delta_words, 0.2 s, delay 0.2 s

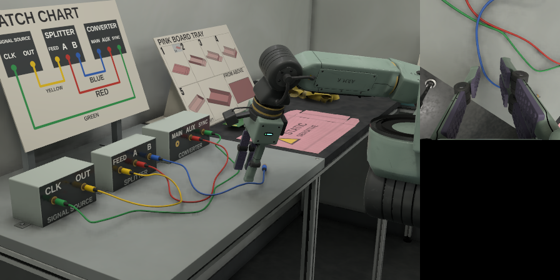R 81 428 1133, -22 93 28, -20 -33 92, 28. Camera 489, 0 31 95, 100 0 0

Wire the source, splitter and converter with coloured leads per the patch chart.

R right 10 up 14 away 15 tipaway 1 cw 17 tipleft 5
